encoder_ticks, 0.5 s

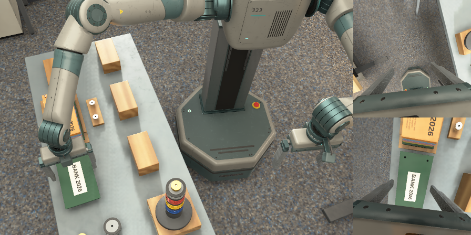R joints -46 123 -4 72 138 -53 -35, 516 -725 861, -1 0 -100, -23 97 1, 128. L joints 85 6 -62 79 79 -115 70, 639 -27 1026, 0 0 -100, 0 -100 0, 128. Torso joints 655. Base. Camera 1058 -482 1986, -54 10 -84, 12 99 4
1528,3447,2000,2873,3618,1447,1650,128,3015,2112,1338,2950,2947,734,2844,128,655,0,0,2048

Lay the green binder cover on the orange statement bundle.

1516,3443,2008,2873,3616,1459,1651,128,3015,2112,1338,2949,2947,735,2843,128,655,0,0,2048
